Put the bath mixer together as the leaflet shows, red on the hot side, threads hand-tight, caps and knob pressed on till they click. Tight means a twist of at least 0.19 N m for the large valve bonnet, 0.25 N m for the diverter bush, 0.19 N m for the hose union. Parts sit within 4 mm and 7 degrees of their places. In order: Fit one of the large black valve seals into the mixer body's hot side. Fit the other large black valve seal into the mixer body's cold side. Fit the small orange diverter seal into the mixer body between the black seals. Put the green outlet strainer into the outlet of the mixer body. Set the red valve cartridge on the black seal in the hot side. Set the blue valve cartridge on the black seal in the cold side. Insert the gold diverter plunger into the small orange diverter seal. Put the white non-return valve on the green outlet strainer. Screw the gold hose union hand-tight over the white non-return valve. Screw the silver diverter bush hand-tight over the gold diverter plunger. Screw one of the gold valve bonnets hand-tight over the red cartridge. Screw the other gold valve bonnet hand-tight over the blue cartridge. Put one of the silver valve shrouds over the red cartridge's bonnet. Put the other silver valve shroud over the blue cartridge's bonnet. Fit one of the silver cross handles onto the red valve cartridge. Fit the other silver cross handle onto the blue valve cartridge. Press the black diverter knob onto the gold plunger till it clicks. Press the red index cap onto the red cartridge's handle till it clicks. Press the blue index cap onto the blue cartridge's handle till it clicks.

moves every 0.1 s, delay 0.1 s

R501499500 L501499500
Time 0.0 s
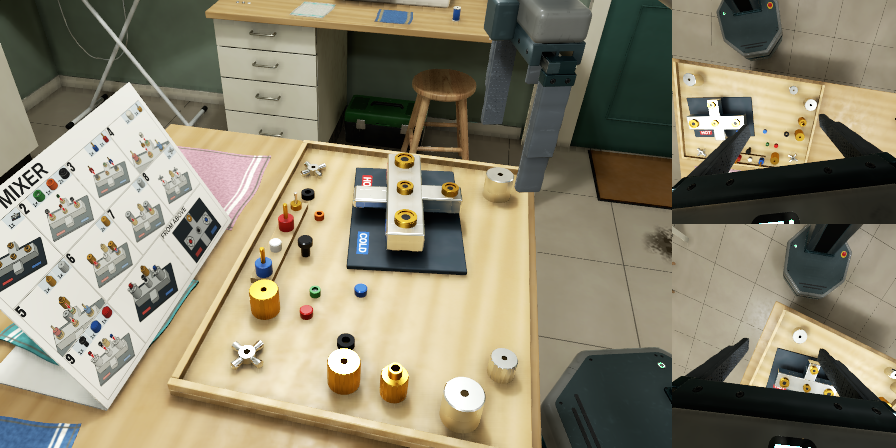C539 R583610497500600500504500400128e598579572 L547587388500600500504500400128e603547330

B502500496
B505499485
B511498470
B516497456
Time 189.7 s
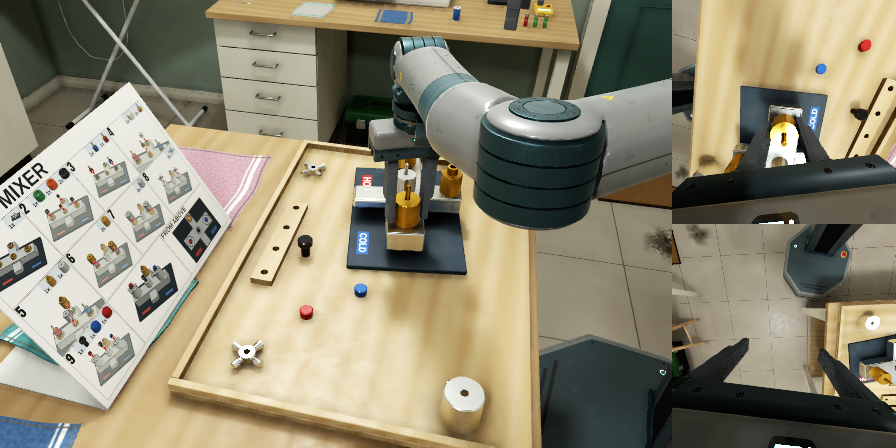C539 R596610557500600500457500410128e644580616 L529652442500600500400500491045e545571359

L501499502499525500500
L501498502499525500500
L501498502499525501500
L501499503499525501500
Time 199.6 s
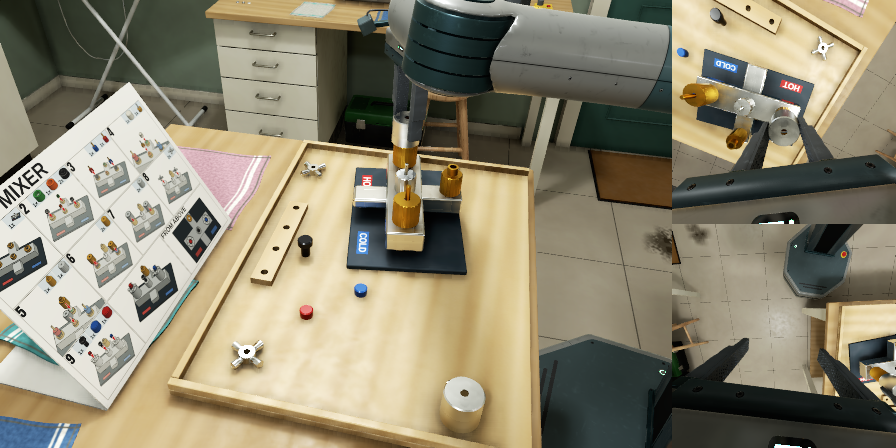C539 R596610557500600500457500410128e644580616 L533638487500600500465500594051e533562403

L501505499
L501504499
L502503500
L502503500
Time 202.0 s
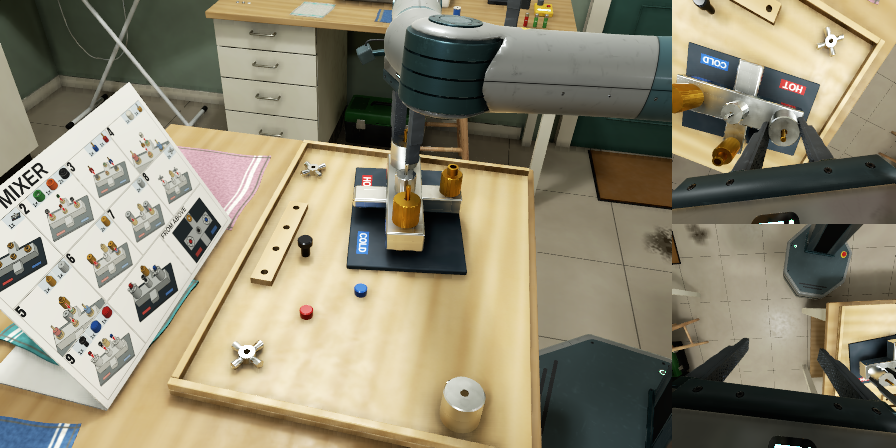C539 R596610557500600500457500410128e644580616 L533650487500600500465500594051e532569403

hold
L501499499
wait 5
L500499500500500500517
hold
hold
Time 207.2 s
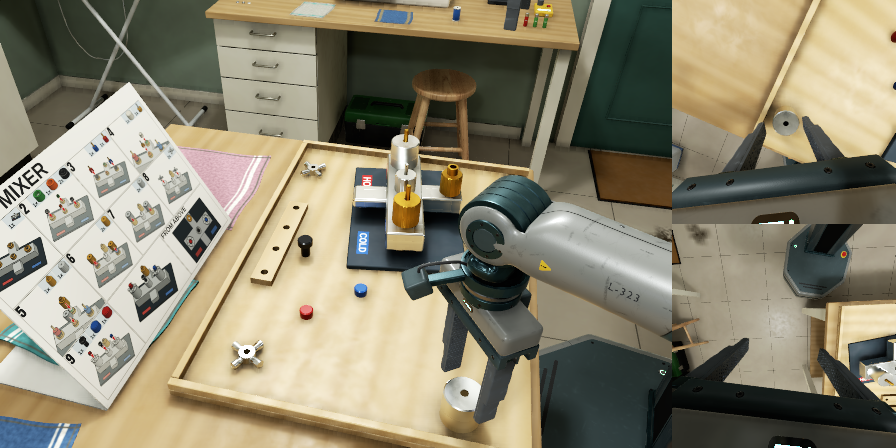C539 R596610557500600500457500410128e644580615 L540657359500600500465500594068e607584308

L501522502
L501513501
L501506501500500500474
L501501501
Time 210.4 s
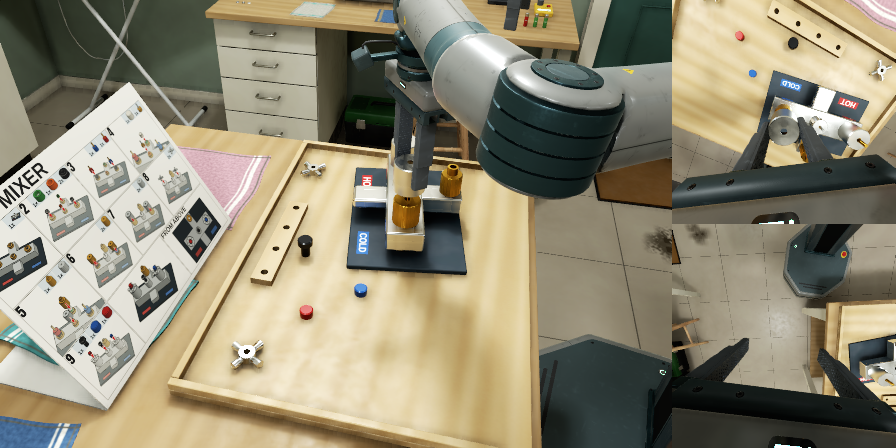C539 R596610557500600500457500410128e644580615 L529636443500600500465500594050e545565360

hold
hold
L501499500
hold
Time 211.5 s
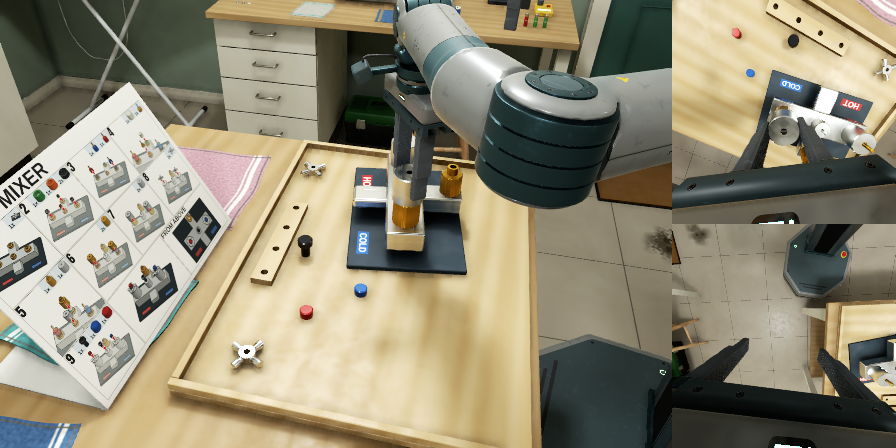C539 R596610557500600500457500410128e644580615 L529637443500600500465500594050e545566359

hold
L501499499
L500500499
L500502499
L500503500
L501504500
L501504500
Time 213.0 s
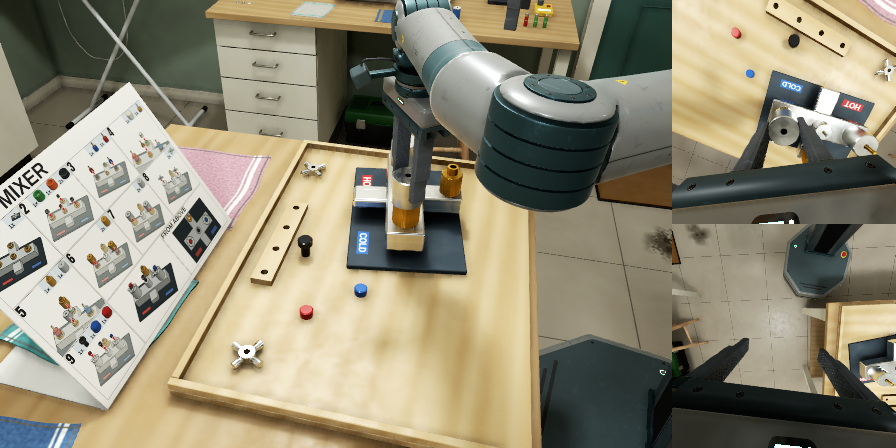C539 R596610557500600500457500410128e644580615 L529639443500600500465500594050e545566359

hold
L503500500
hold
L502500499
L501500499
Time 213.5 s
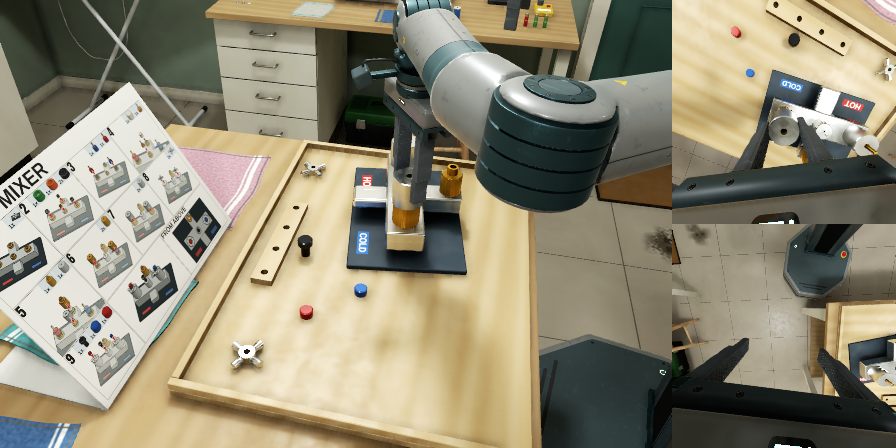C539 R596610557500600500457500410128e644580615 L529639443500600500465500594050e545566359

L501502499
L501503500
L501504500
L501504500
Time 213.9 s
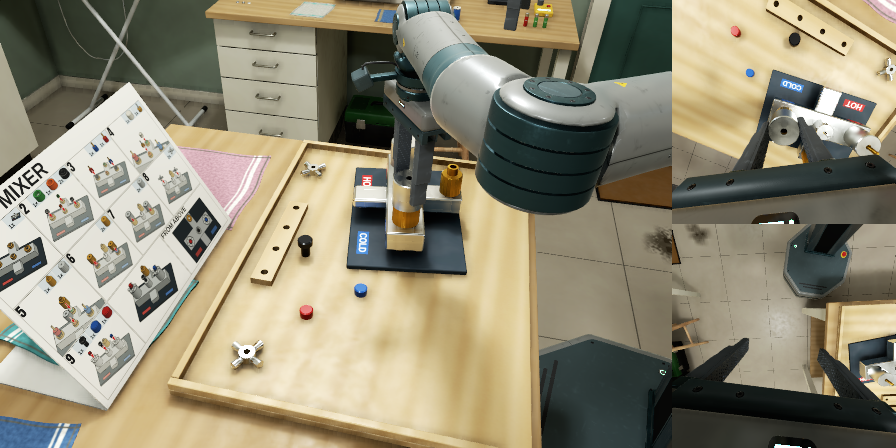C539 R596610557500600500457500410128e644580615 L529640442500600500465500594050e545567359

L501504500
L501503500
L501503500
L502503500
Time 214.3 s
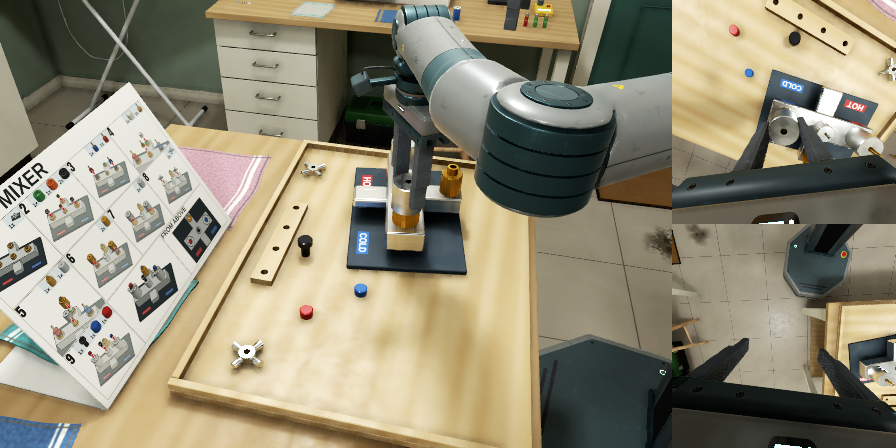C539 R596610557500600500457500410128e644580615 L529642443500600500465500594050e545568359

L502503500
L502503501
L501504501
L500505500
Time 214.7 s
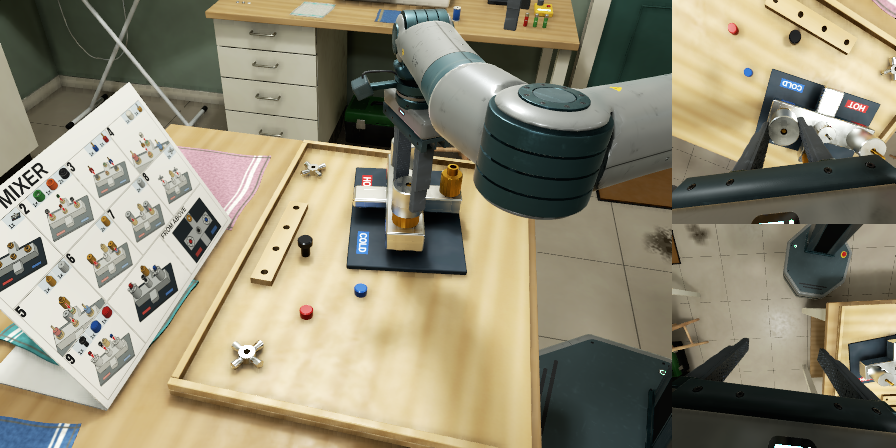C539 R596610557500600500457500410128e644580615 L529643443500600500465500594050e545569359

L500506500
L500506500
L501506500
L501505500
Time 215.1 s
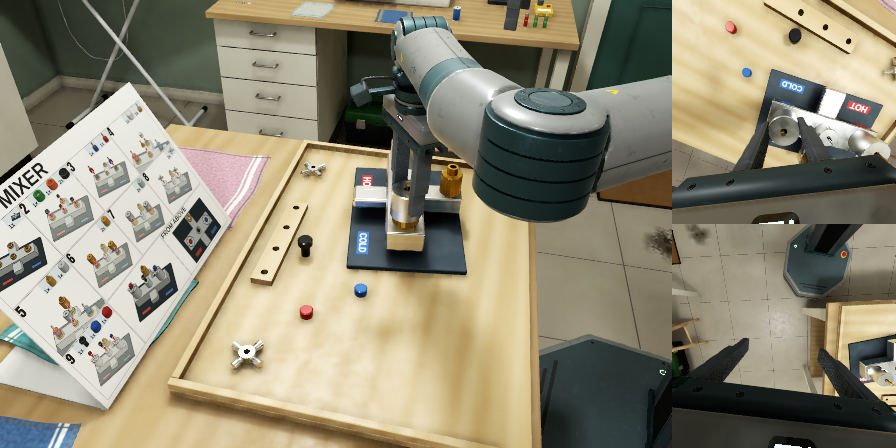C539 R596610557500600500457500410128e644580615 L529646443500600500465500594050e545570359

L501505500
L501505500
L501506500
L501506500
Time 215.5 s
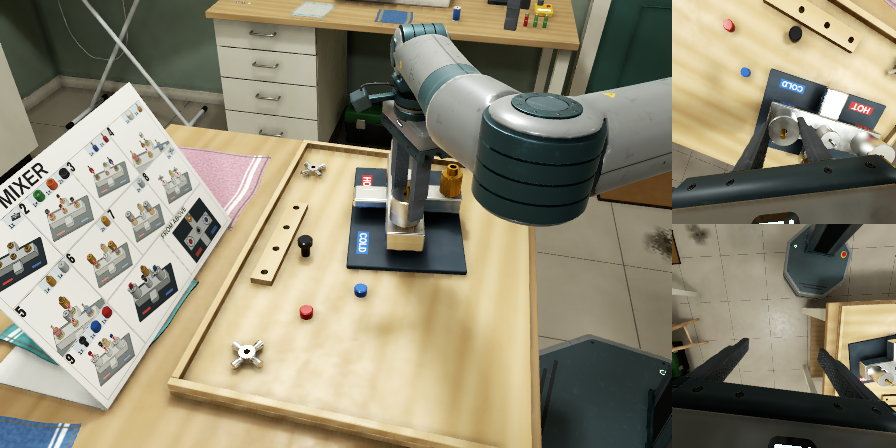C539 R596610557500600500457500410128e644580615 L529649443500600500465500594050e545571360

L501504499
hold
hold
L501500500500500500518
hold
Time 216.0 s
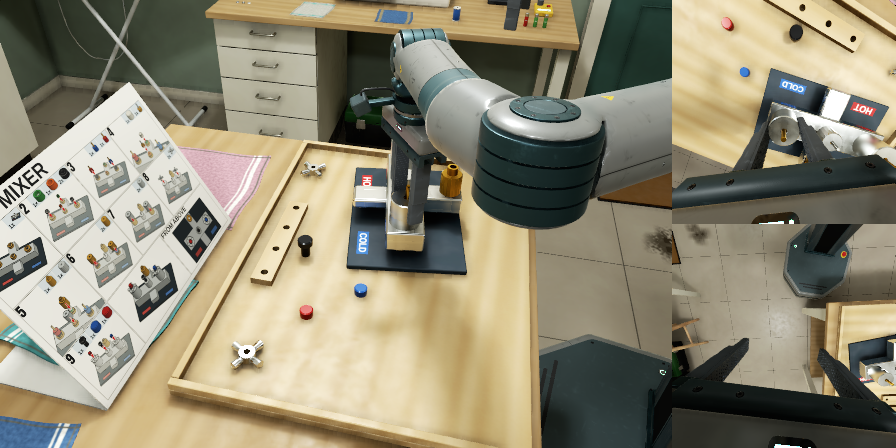C539 R596610557500600500457500410128e644580615 L529649443500600500465500594059e545572359

L501500501
hold
hold
L502489501
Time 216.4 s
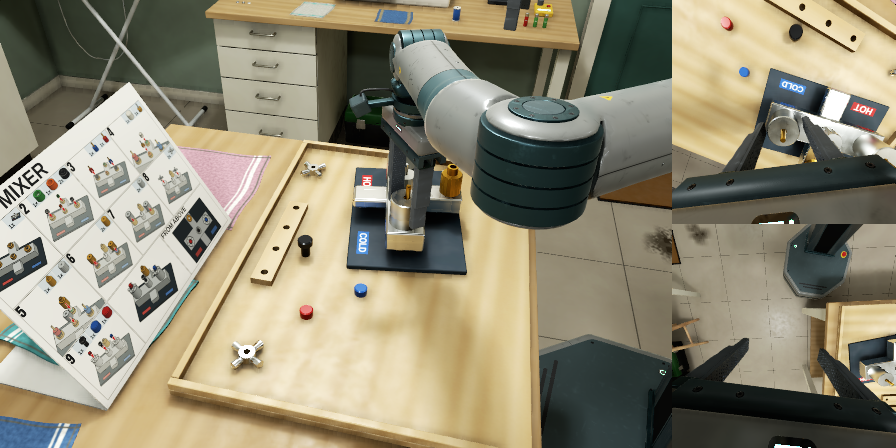C539 R596610557500600500457500410128e644580615 L529650443500600500465500594068e544572360

L502473501
L501458502e501480501
L500449503
L492456515500503500500
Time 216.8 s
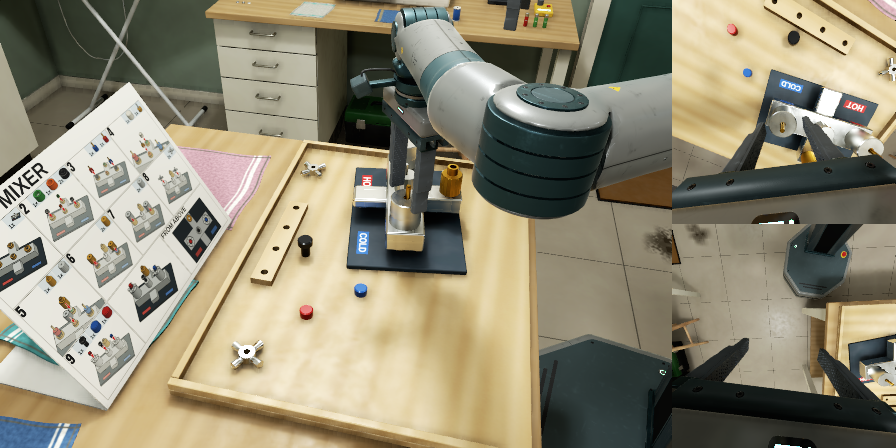C539 R596610557500600500457500410128e644580615 L529636444500600500465500594068e545566360

L481473531500507500500
L470493546500511500500
L463506555499514500495e475500561
L459514558500515500500e477503564
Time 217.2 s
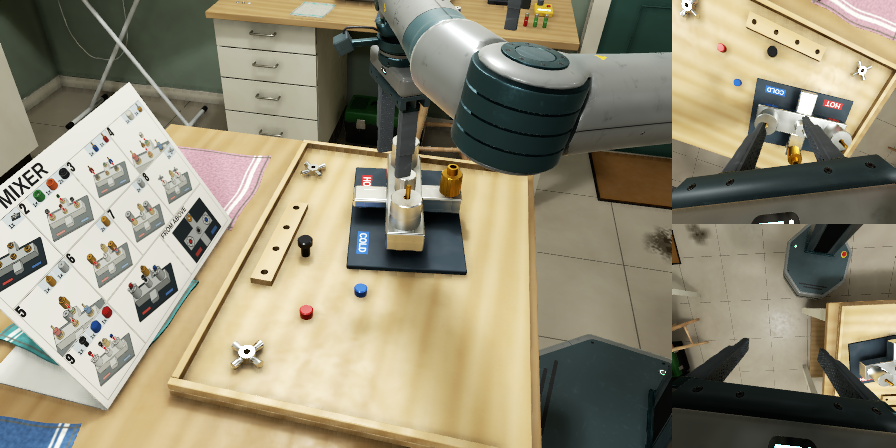C539 R596610557500600500457500410128e644580615 L518633460501600500478501598063e539563374

L458518557500516501495
L459522556501515501500
L459526555501515502500
L460530555501515502500
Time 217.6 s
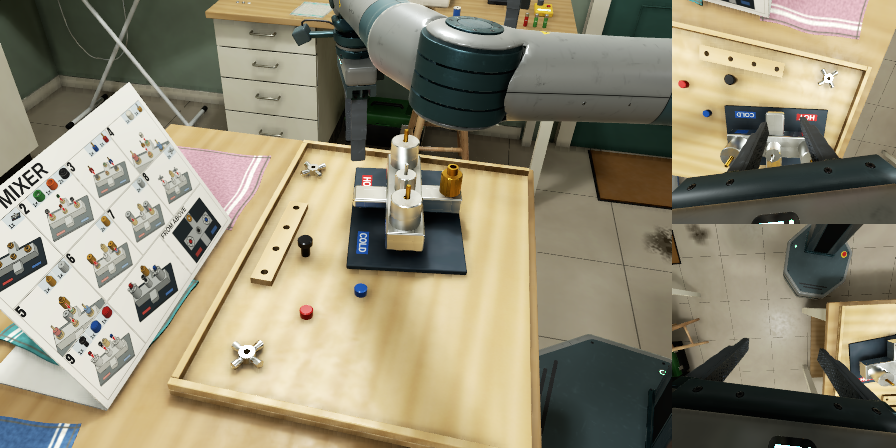C539 R596610557500600500457500410128e644580615 L504641480501600500497500600059e533567397

L461533555501516502500e494522571
L465537552500516502500
L469541547500515502503
L476542536501513502500
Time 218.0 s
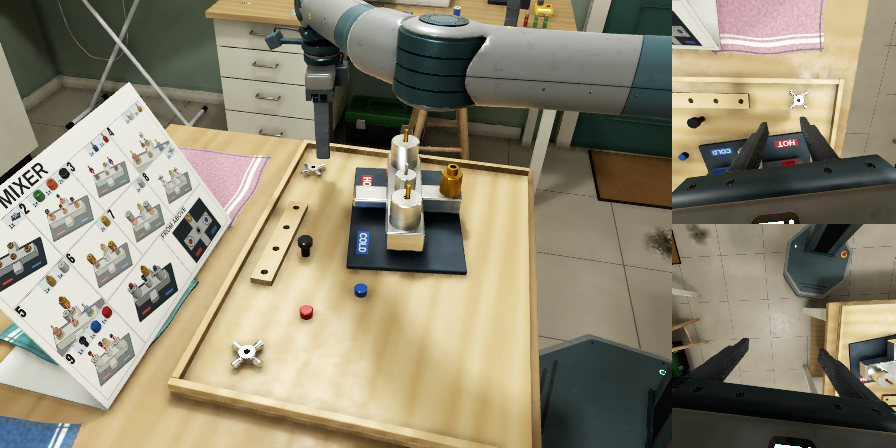C539 R596610557500600500457500410128e644580615 L493652497501600499513501599062e532575422

L485539524501510502495
L493529512
L498516504
hold
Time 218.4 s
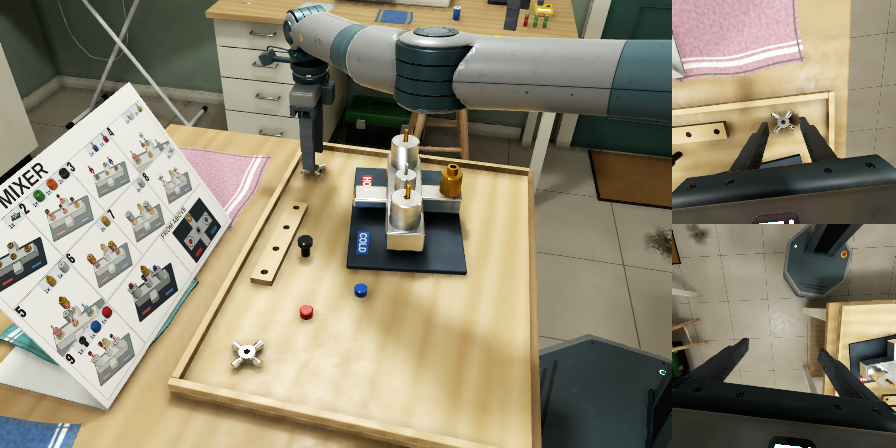C539 R596610557500600500457500410128e644580615 L489664503500600500522500598057e534583431

hold
hold
hold
hold
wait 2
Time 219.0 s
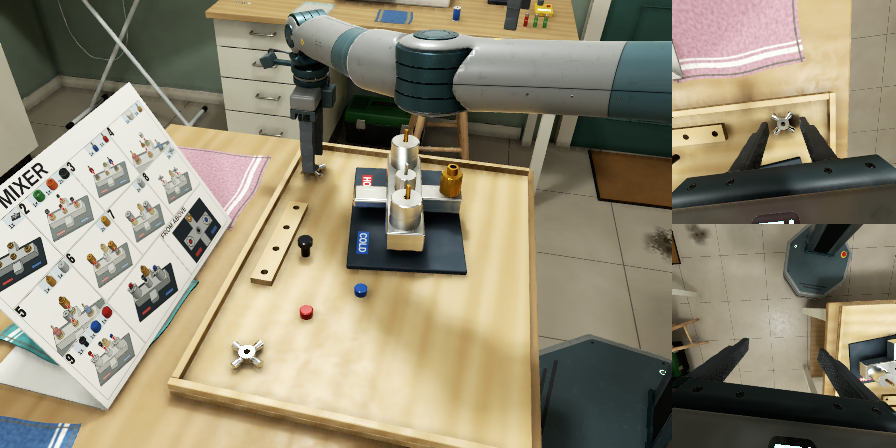C539 R596610557500600500457500410128e644580615 L489664503500600500522500598057e534583431

hold
L501499498
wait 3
L501505499
L502512498500499500500
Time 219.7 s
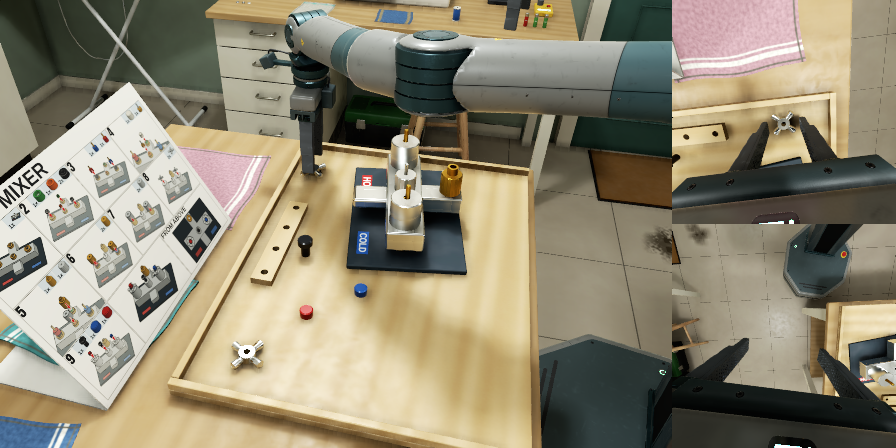C539 R596610557500600500457500410128e644580615 L489664503500600500522500598057e533583431

L502515498
L502513499
hold
L501503499500500500467
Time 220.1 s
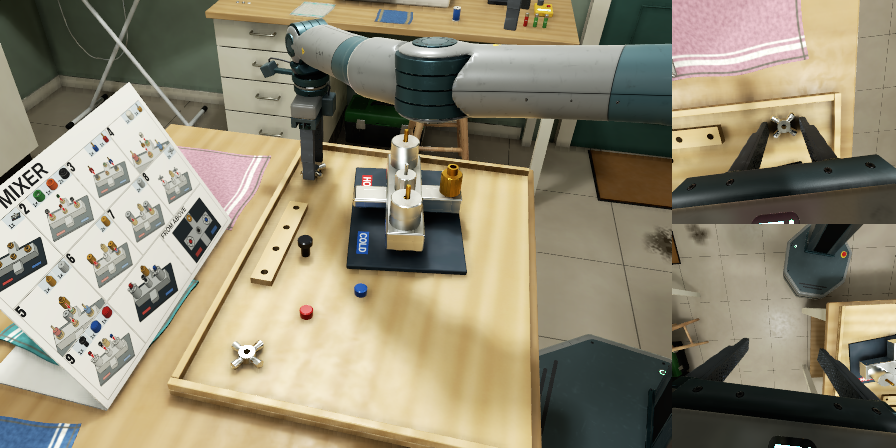C539 R596610557500600500457500410128e644580615 L489669503500600500521500598057e534586431

L501500499
hold
hold
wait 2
L505485497500503500500e499490499
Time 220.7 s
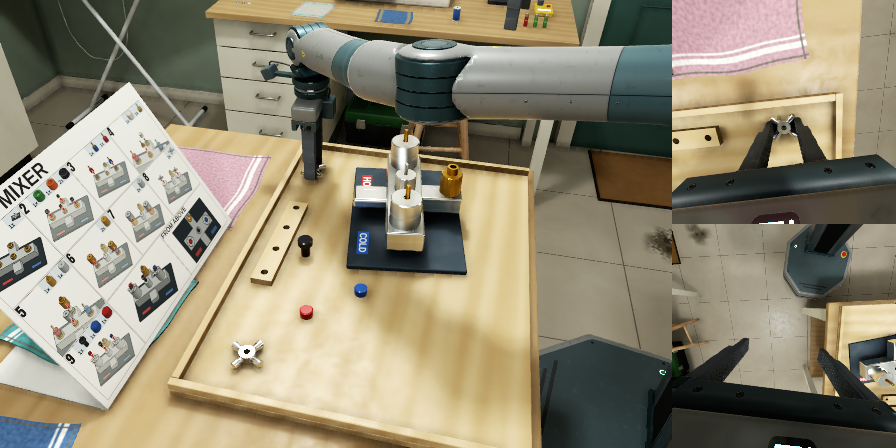C539 R596610557500600500457500410128e644580615 L489669503500600500521500598039e534586431

L510468495500507500500e497481492
L521451491500513500500e495470479
L535443487500519499500e496466472
L545442484500522499500
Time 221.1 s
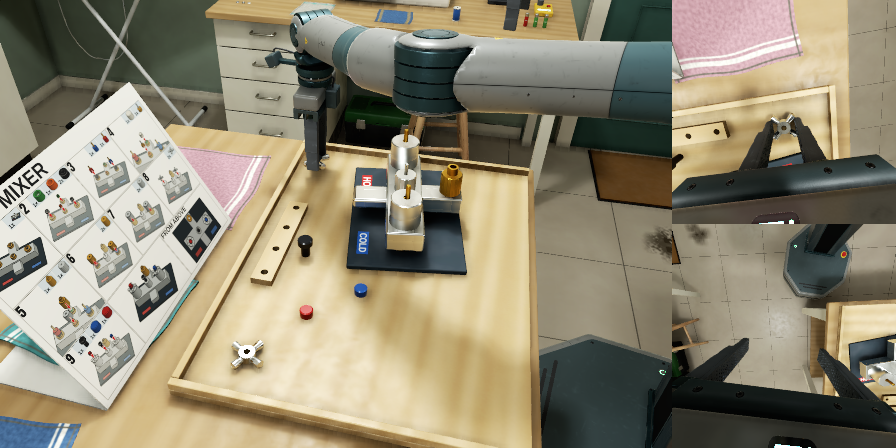C539 R596610557500600500457500410128e644580615 L493659501499600500531501595039e532577424

L552444481500523499500
L556450480500523499500
L559454479500523499500e502475470
L561462479499523498500e503479474
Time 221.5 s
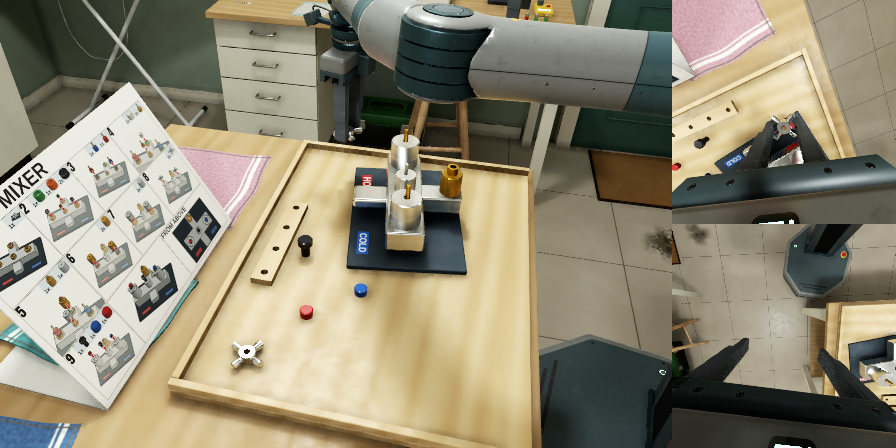C539 R596610557500600500457500410128e644580615 L511640495499600501556500583039e532566410

L560471481499522498500e503484479
L549489485499517498500e502494484
L534506489500512499500
L518511493
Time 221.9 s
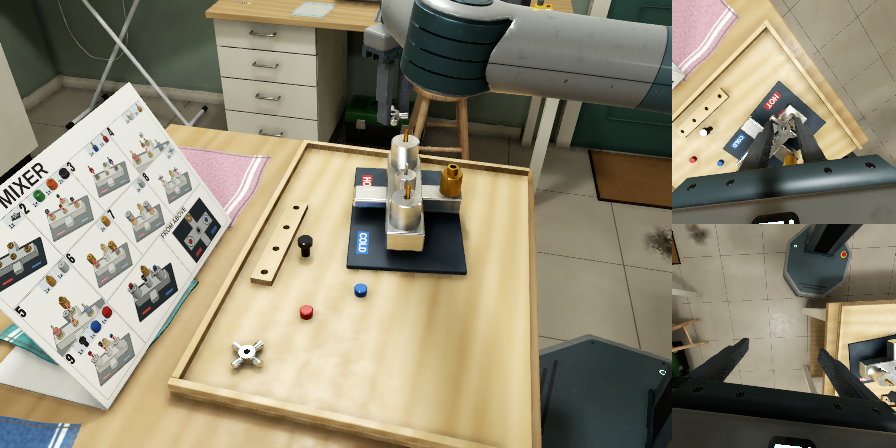C539 R596610557500600500457500410128e644580615 L530631489499600500574500567039e533562403

L508507496
hold
hold
hold
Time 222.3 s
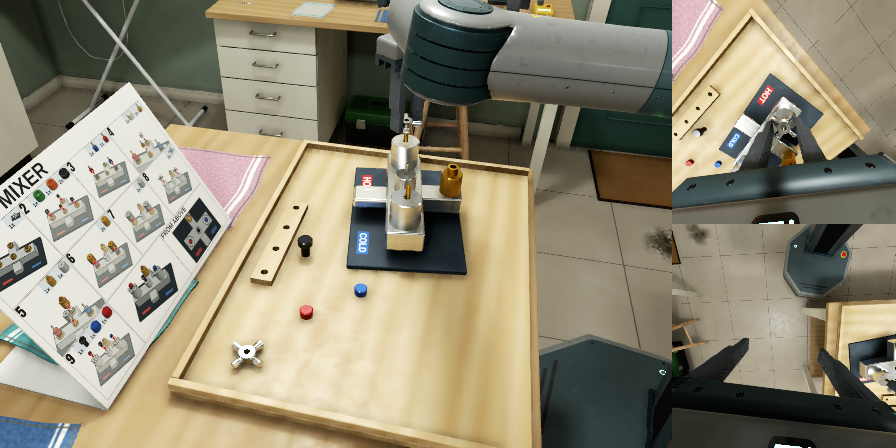C539 R596610557500600500457500410128e644580615 L533634487500600500577500564039e533563402

hold
hold
L501499500
L501500501
hold
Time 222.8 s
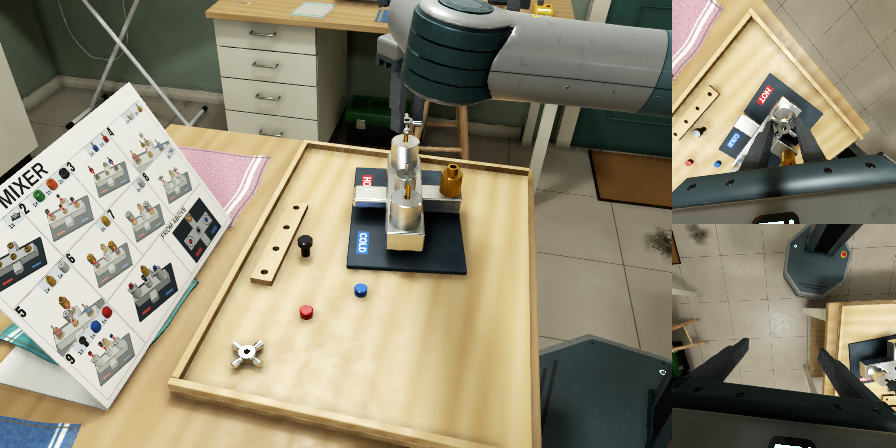C539 R596610557500600500457500410128e644580615 L533634488500600500577500564039e533563402

hold
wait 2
L501500498
L502501498
L502503498
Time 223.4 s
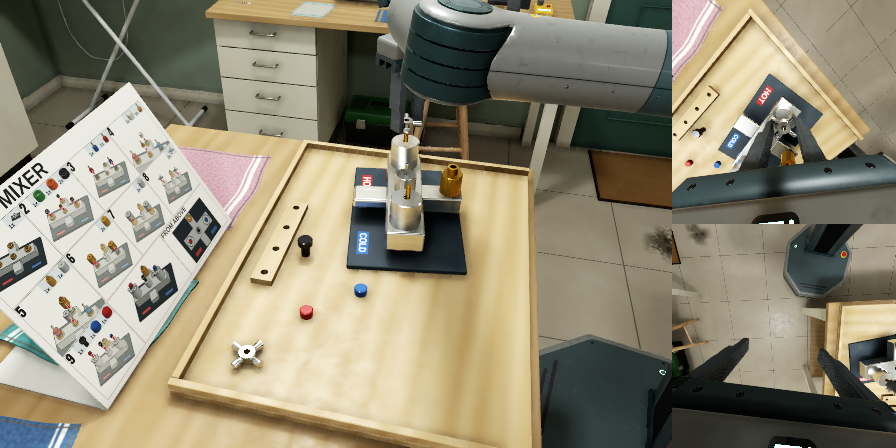C539 R596610557500600500457500410128e644580615 L533635488500600500577500564039e533563402

L502505498
L501506498
L501507499
L501506499
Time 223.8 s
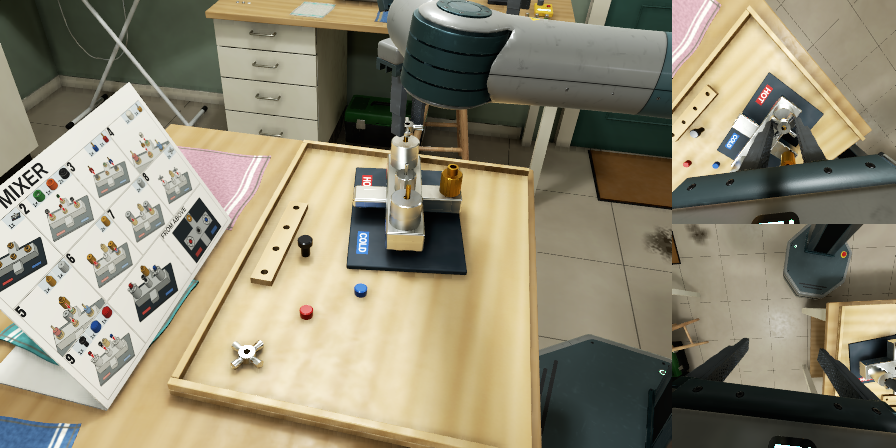C539 R596610557500600500457500410128e644580615 L533637487500600500577500564039e533565402

L501504499
L501504499
L501505499
L501505499
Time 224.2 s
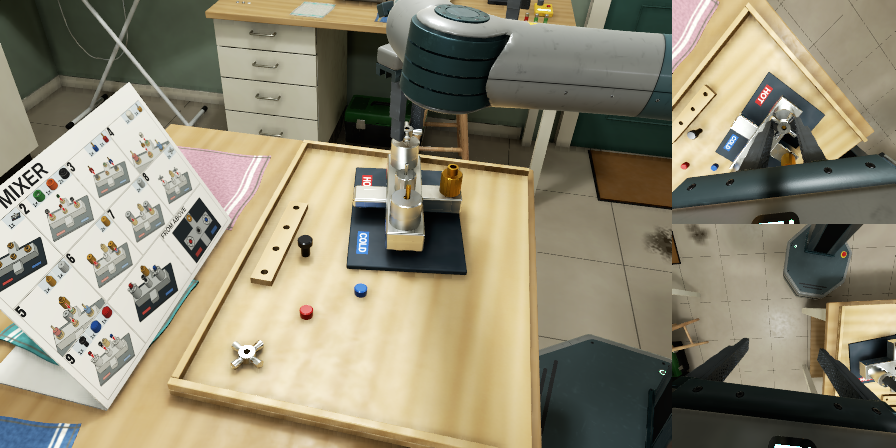C539 R596610557500600500457500410128e644580615 L533639487500600500577500564039e532566402

L500505499
L500505499
L501506499
hold
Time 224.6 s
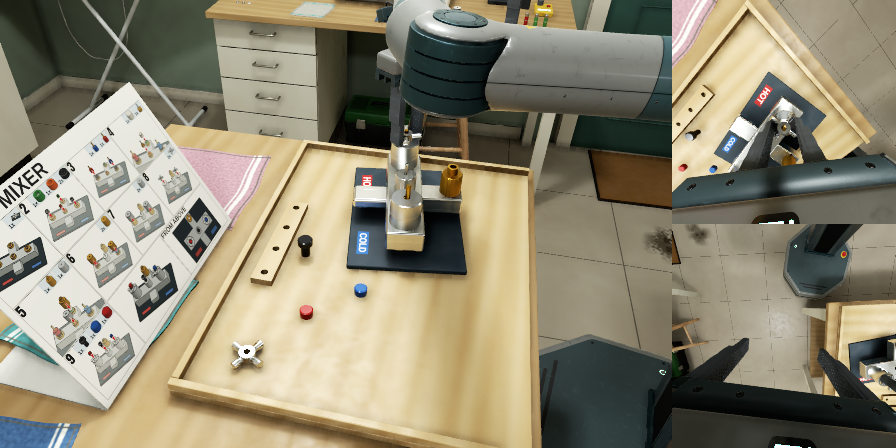C539 R596610557500600500457500410128e644580615 L533641487500600500577500564039e532568402

hold
L501501499500500500518
hold
L502500499
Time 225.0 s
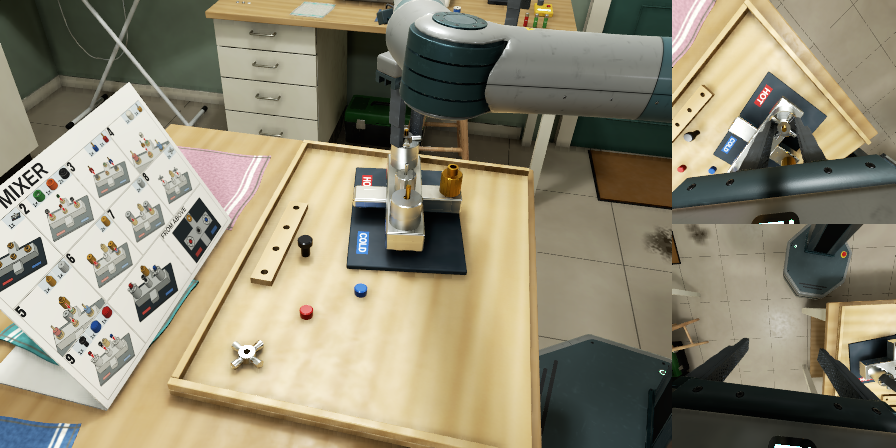C539 R596610557500600500457500410128e644580615 L533642487500600500577500564057e532568402

hold
L502497499
L501485499
L500471497
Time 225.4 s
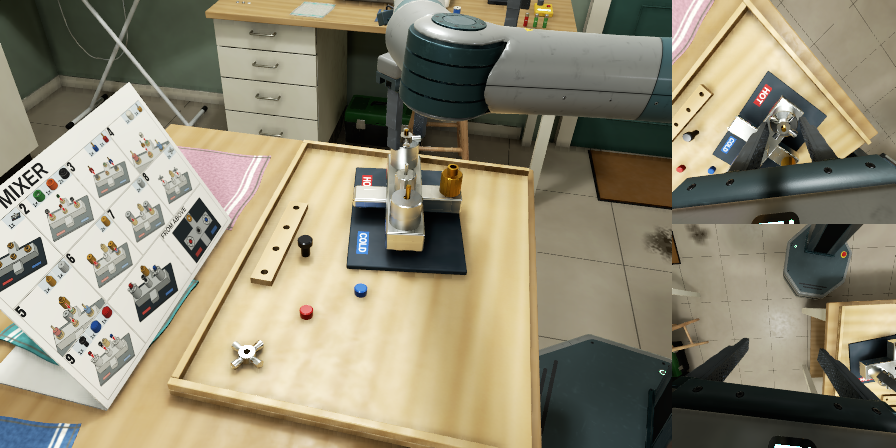C539 R596610557500600500457500410128e644580615 L533642487500600500577500564057e532567402

L491467484500497500500e503484488
L481474467500493500500e506486470
L469486448500488500500
L463496437500485499500
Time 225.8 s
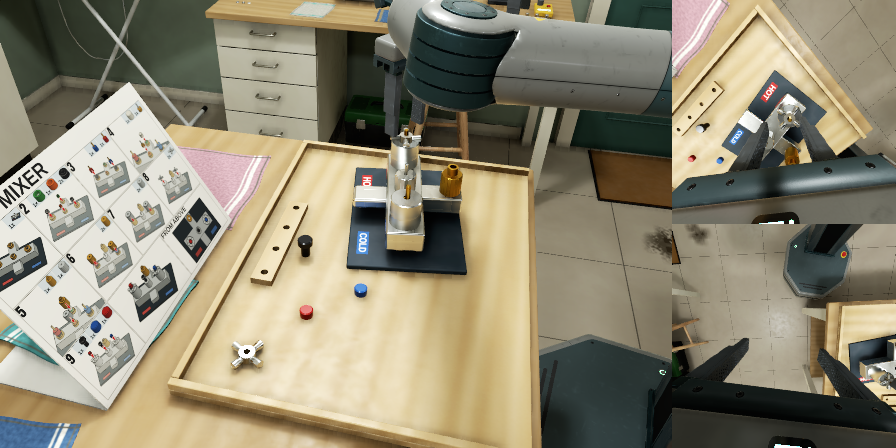C539 R596610557500600500457500410128e644580615 L527632478500600500572500569057e534562392

L460501433500484500500
L461505432499483500500e514507451
L462507432499483500500e516506453
L461507433499483500500
